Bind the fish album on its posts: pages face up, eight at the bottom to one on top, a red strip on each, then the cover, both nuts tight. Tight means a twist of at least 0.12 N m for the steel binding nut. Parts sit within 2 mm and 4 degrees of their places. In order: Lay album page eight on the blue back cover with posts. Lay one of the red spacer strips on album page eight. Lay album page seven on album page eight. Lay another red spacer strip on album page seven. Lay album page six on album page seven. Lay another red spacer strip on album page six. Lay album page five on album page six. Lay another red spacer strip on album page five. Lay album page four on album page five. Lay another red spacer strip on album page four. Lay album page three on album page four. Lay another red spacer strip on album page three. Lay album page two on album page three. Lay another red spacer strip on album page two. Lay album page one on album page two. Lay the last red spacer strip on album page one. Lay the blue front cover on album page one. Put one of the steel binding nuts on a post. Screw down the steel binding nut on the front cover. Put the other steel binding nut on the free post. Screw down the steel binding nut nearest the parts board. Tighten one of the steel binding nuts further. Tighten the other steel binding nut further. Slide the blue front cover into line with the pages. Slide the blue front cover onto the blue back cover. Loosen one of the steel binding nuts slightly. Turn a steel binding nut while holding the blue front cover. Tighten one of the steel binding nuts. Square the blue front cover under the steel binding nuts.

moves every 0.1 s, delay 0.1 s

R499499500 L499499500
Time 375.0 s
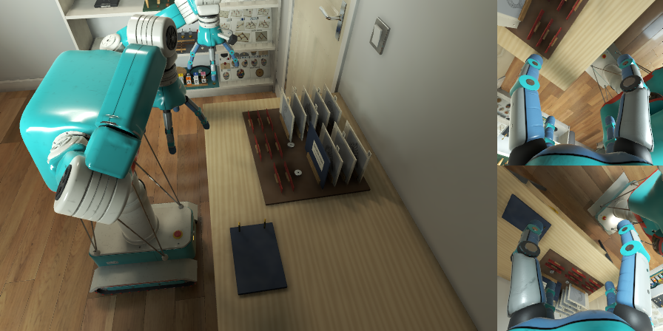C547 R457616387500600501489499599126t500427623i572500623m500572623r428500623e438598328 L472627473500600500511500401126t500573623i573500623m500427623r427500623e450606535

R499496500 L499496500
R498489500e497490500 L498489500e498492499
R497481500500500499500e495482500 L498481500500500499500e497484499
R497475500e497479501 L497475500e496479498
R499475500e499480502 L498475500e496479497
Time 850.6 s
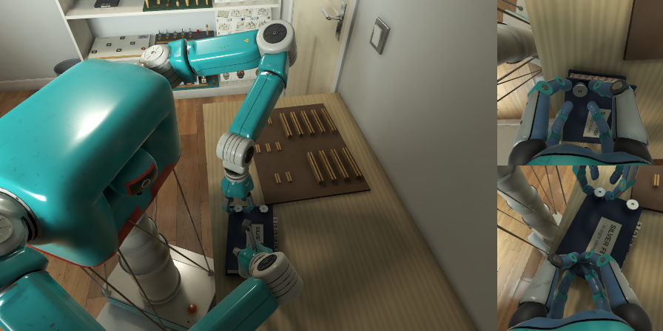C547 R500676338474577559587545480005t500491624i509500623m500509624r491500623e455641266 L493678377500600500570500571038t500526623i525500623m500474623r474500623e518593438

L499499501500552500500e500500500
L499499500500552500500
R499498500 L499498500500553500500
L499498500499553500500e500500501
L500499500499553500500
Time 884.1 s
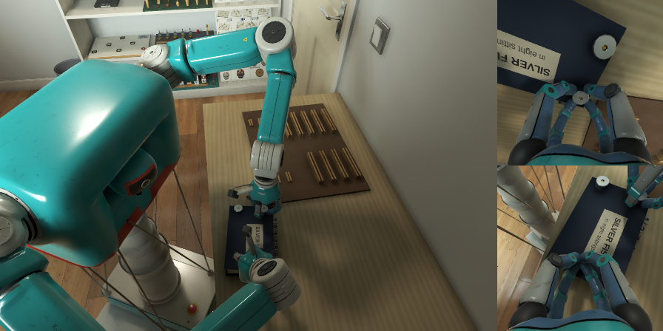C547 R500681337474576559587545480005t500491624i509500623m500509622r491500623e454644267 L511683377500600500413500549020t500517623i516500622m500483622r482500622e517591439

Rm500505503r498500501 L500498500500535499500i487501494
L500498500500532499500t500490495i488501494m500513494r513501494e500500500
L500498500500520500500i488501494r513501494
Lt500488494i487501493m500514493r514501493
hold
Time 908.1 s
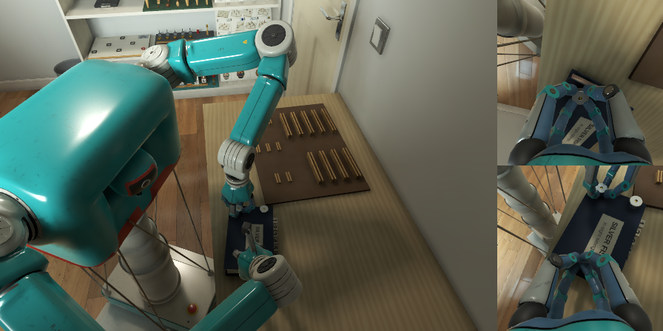C547 R500678337474577559587545480005t500491624i509500623m500509623r491500623e454642266 L493683377499600500534500594015t500514622i514500622m500486622r486500621e517592435

Li486499492r512499494
L500498501500503499500i486499492r512499494e499495499
L500498501499519499500i486499492r513499493e499495500
L499498500500533500500
L499499500500524500500
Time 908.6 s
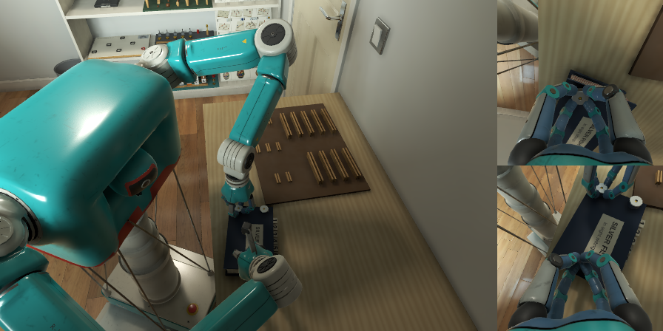C547 R500678337474577559587545480005t500491624i509500623m500509623r491500623e454642266 L493683377500600500547500589016t500515622i514500622m500486622r485500622e517590434

L499499500500509500500
Li486499492r513499494
Li486500493
L500498500500502500500
L500498500500518500500
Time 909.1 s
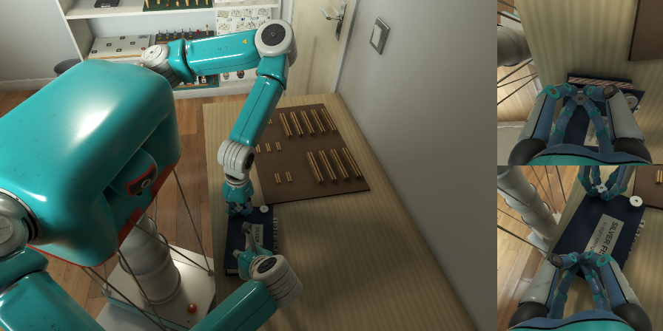C547 R500678337474577559587545480005t500491624i509500623m500509623r491500623e454641266 L493683377500600500565500576014t500514622i513500622m500487622r486500621e517591434

L499499500500532500500r513500493
L499498500500524500500
L499499500500509500500
hold
hold
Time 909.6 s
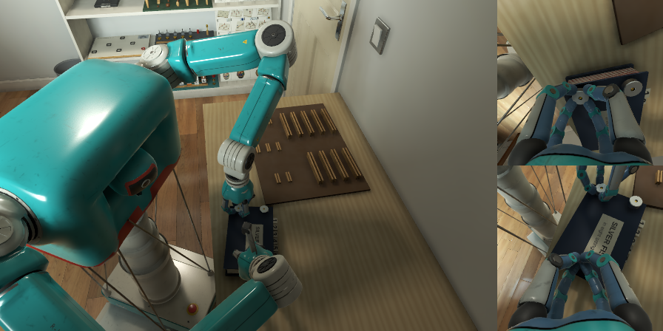C547 R500678337474577559587545480005t500491624i509500623m500509623r491500623e454641266 L493683377500600500586500551015t500515622i514500622m500486622r485500622e517591434

hold
L500498501
Lt500495497i493500496m500507496r507500497
Lt500499500i500500499m500501500r501500500
Lt500501500i502500500m500499500r499500500
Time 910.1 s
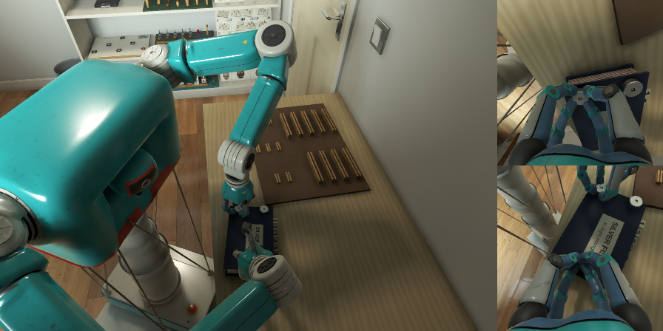C547 R500678337474577559587545480005t500491624i509500623m500509623r491500623e454642266 L493683377500600500586500551015t500514622i514500622m500486622r485500622e517591435

Lt500502500i503500500m500498500r498500500
L499498500t500504499i504500500m500497499r497500499
Lt500504500m500497500r497500500
Lm500498500r499500500
Lt500502501i503500501m500497501r498500501
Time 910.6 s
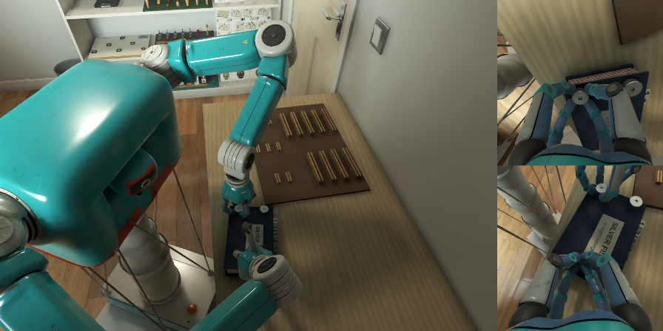C547 R500678337474577559587545480005t500491624i509500623m500509623r491500623e454641266 L493683377500600500586500551023t500519622i518500622m500482622r482500622e517591434

Lt500502501m500497501r498500501
L499498501
Lt500499500i499500500m500500501
L499498500t500496498i494500498m500506498r505500498
Lt500491497i488500495m500512495r511500496
Lt500489495i485500493m500516492r516500493
Lt500494498i492500496m500509496r509500496
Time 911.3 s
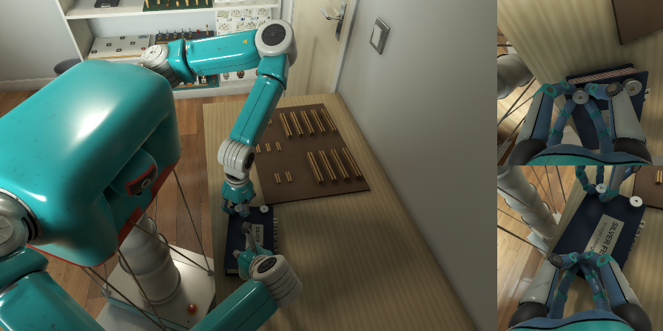C547 R500678337474577559587545480005t500491624i509500623m500509623r491500623e454641266 L493683377500600500586500551022t500518622i517500622m500483622r482500622e517591435

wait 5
R499501501
R499503501
R499506500
R499507500
R499506500
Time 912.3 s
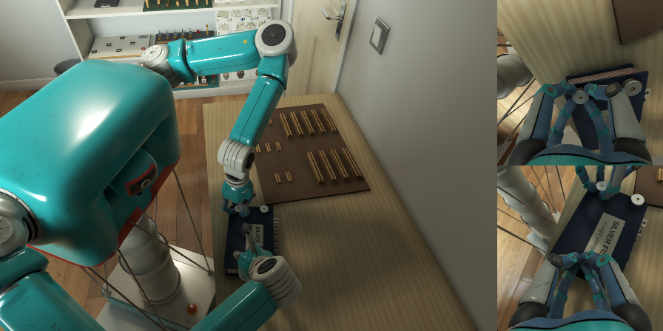C547 R500680337474577559587545480005t500491624i509500623m500509623r491500623e454642266 L493683377500600500586500551021t500517622i517500622m500483622r482500622e517591435

R499504501 L499498500499501500500
L499502501500505500500t500495498i492500497m500507497r507500497e500499499
R500501500 L500504501500509500500t500496499i491500497m500508497r508500497e500500498
L500504501500511500500t500495498i490500496m500509496r510500496
L500505501500511500500i492500497m500508497r508500497
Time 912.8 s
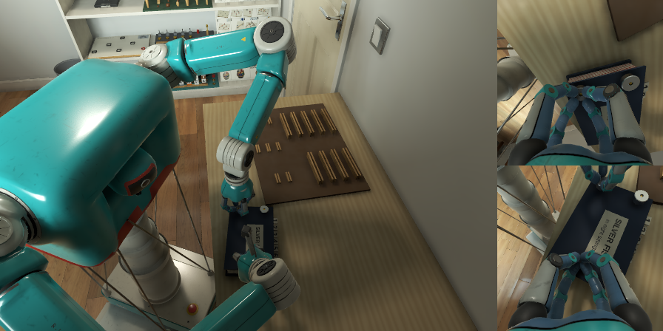C547 R500681337474577559587545480005t500491624i509500623m500509623r491500623e454643267 L493681377500600499589500545010t500513620i511500619m500489619r488500619e516589435

L499504501500507501500i496500499m500503499r504500499
Lt500500501i500500501m500500501r500500501
R500496501 Lt500502502i503500503m500498503r497500503
R500492501 L500503501501500500500t500503502i504500503m500496503r496500503
R500490500 L500504501t500504502i505500503m500495503r495500503
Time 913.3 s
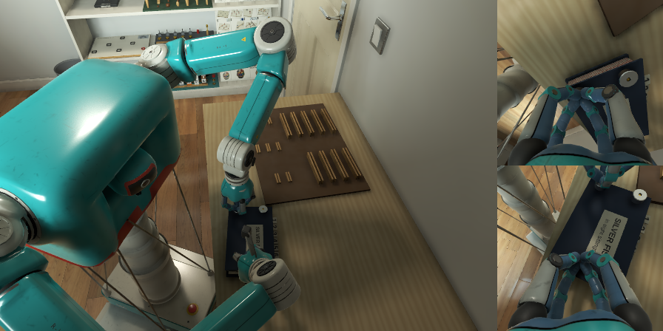C547 R500681337474577559587545480005t500491624i509500623m500509623r491500623e454643267 L493681377500600499594500535005t500511620i508500618m500492618r492500618e517590435

R500489500 Li506500503m500495503r495500503
R500492500 L499504501500500500500t500503501m500495503r495500503
R500496500 Lt500502501i505500503m500495503
L500505501i505500503r495500504
Lt500502501i507500504m500493504r493500504
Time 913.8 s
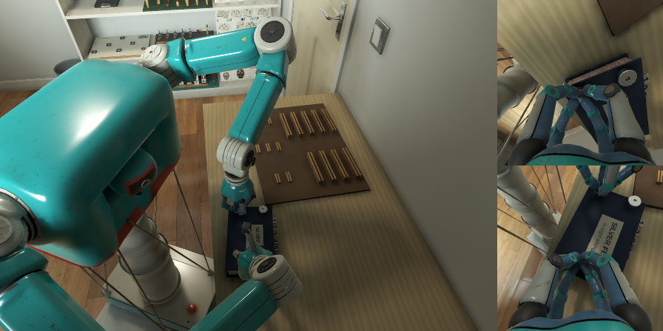C547 R500678337474577559587545480006t500491624i509500623m500510623r491500623e454642266 L493681377500600499594500535013t500515622i512500620m500489620r489500619e517590435

L500504502t500502501i507500504
L500500502i507500503m500493504r493500504
L500495502t500505500i506500500m500489503r488500503
L500494501t500509500i508500500m500484503r483500503
Lm500487501r487500501
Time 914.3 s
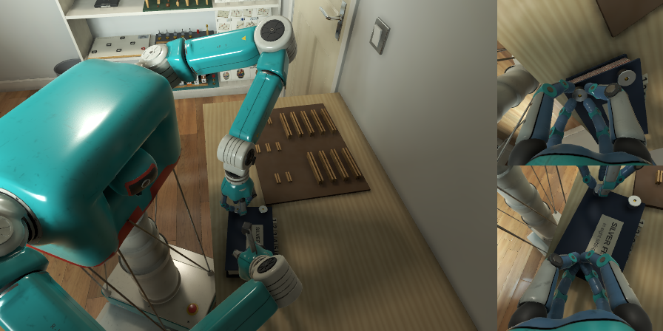C547 R500678337474577559587545480005t500491624i509500623m500509623r491500623e454642266 L493680377500600500594500535025t500519623i520500623m500481623r481500623e516589435

L499497500i504500500m500495500r495500500
Lm500500499
Lr502500500
hold
Lm500501500r501500500
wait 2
L499502499
L499505498
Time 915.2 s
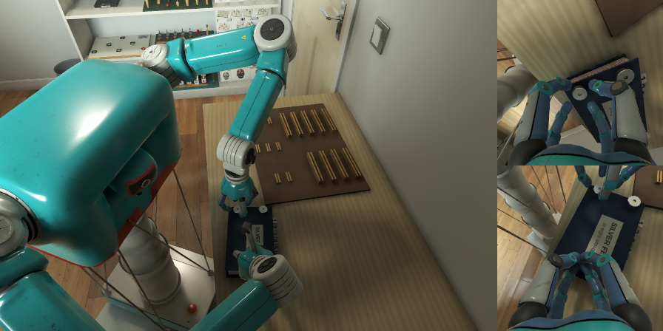C547 R500678337474577559587545480005t500491624i509500623m500509623r491500623e454642266 L493679377500600500594500535039t500526623i525500623m500474623r474500623e516588435

L499506498
L499505499
L499503500
L499502500
hold
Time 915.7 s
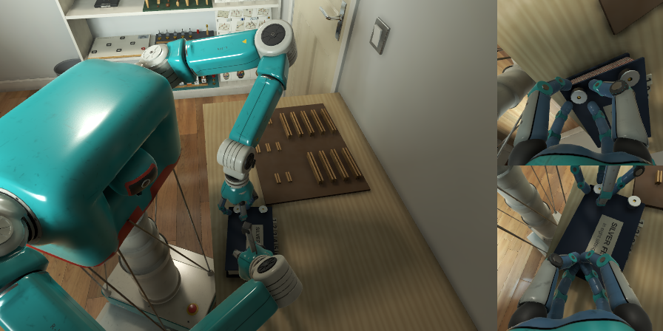C547 R500678337474577559587545480005t500491624i509500623m500509623r491500623e454642266 L493683376500600500594500535039t500526623i525500623m500474623r474500623e517591434

hold
Lt500496500i495500500m500504500r504500500
L499499501t500495500m500505500r505500500
Lt500495500i494500500m500505500r505500500
Lt500495500i494500500m500505500r505500500
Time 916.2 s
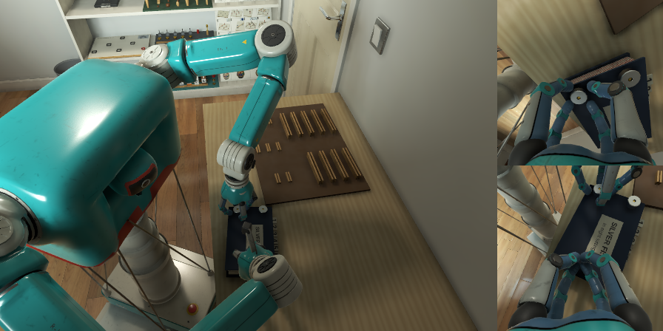C547 R500678337474577559587545480005t500491624i509500623m500509623r491500623e454642266 L493683376500600500594500535032t500522623i522500623m500477623r477500623e517591434

Lt500495500i494500500m500505500r505500500
Lt500495500i494500500m500505500r505500500
L499499500t500495500i494500500m500506500r505500500
Lt500495500i493500500m500506500r505500500
Lt500494500i493500499m500507499r506500500
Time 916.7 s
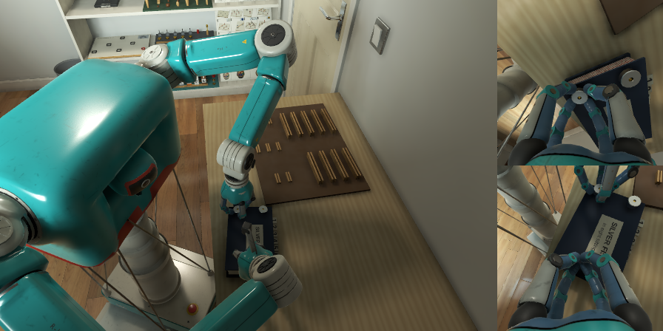C547 R500678337474577559587545480005t500491624i509500623m500509623r491500623e454642266 L492683376500600500594500535020t500516624i516500624m500483624r483500624e517591434

Lt500493499i492500498m500507499r507500499
L500501500500501500500t500498499i496500498r507500499
L499501500500507500500t500493497i490500496m500509496r509500496
L499500500500512500500t500489494i483500491m500516492r515500492
L499501500500514500500t500485492i478500488m500520488r520500488
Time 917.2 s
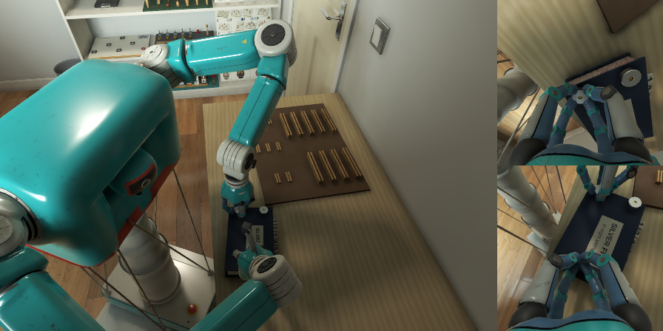C547 R500678337474577559587545480005t500491624i509500623m500509623r491500623e454642266 L493683376500600500595500530014t500514624i513500624m500486624r486500624e517591434

L498500499499514500500m500520489
L499500500500509500500
L499500500500504500500r519500490
hold
Lr522500489
